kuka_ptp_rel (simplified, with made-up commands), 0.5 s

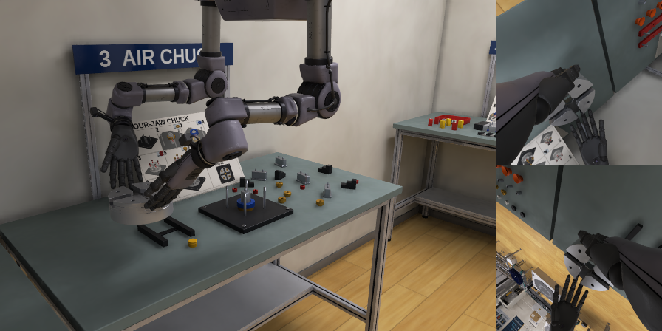R joints -8 5 101 64 -75 87, 406 -83 1105, 16 98 13, 24 9 -97, 29, tips 55 104 74, 30 143 97, 5 153 102, -20 145 97, -44 122 86. L joints -12 -1 106 55 -72 91, 399 66 1108, 26 -96 9, -25 3 97, 29, tips 55 -104 74, 30 -143 97, 5 -152 103, -20 -145 97, -44 -119 89. Torso joints 768. Base. Camera 820 968 1410, -59 -75 -30, -79 62 1

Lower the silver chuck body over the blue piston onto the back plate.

R: GRIP(13.7)
R: SET_ring({ring_x 0.8, ring_y -1.7, ring_z 0.3})
L: GRIP(13.6)
L: SET_middle({middle_x 0.0, middle_y -1.2, middle_z -0.4})
SET_base({forward -28.5, left 41.3, turn_left -10.63})
